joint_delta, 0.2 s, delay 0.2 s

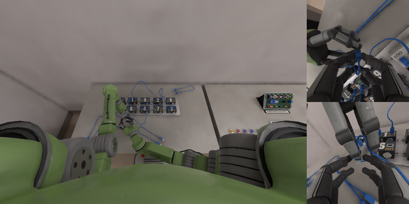R joints -71 -14 19 73 -63 -39 -156, 365 223 76, 75 56 -35, 46 -82 -33, 23, tips 18 -19 147, 18 19 147, -18 18 147, -18 -18 146. L joints 9 -30 80 41 59 -135 -101, 395 210 104, -23 -19 -96, 77 57 -29, 6, tips 19 12 145, 18 -10 145, -18 -5 148, -18 4 147. Torso joints 810. Base. Head 0 60. Camera 98 1 839, 49 0 -87, 0 -100 0

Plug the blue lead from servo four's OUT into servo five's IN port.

R459424526569531449505506t500498500i500504500m500504500r500496500 L509514496495509497483494t500472483i500540471m500545463r500456464 B500500500 E499500
